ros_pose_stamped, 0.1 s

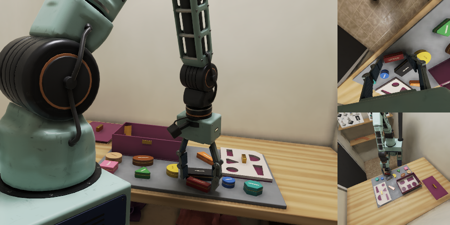R 452 6 45, 20 2 -98, -10 99 0, 82. Camera -179 -395 397, 75 62 -24, 65 -76 7
pose: {position: {x: 0.4516, y: 0.0064, z: 0.0448}, orientation: {x: -0.051, y: 0.993, z: 0.007, w: 0.102}}
gripper: {position: 0.0824}

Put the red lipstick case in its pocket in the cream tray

pose: {position: {x: 0.4516, y: 0.0064, z: 0.0447}, orientation: {x: -0.047, y: 0.994, z: 0.006, w: 0.102}}
gripper: {position: 0.0544}
